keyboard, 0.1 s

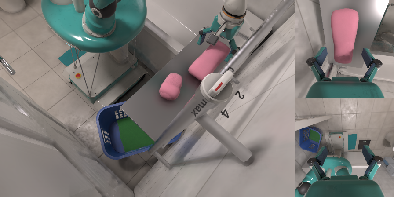R -732 522 563, 0 100 0, -73 0 68, 96. L 272 510 384, 5 99 -11, -75 11 65, 96. Camera 1591, 9 93 37, 100 -9 0

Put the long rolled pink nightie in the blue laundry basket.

L> f12 s2
